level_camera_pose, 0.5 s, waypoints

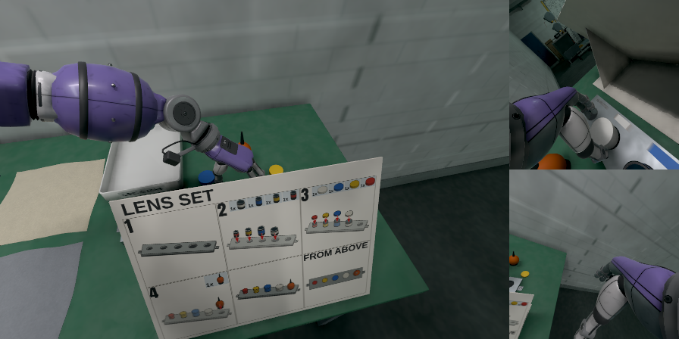R 324 46 209, 0 100 0, 21 0 98, 96, tips 15 -12 123, 21 106 124, 4 106 125, -13 107 122. L -41 460 336, 0 100 0, -100 0 7, 65, tips 15 -7 124, 24 -86 125, 6 -87 126, -10 -40 66. Base. Head 12 50. Camera 540, 0 77 64, 100 0 0
R581512302500600500521500598096t500500500i500500500m500500500r500500500 L490615334500600500400500507065t500500500i500500500m500500500r500500500 B500500500 E500500

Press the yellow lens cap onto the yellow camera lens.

L490611334500600500400500507065i500499500m500499500
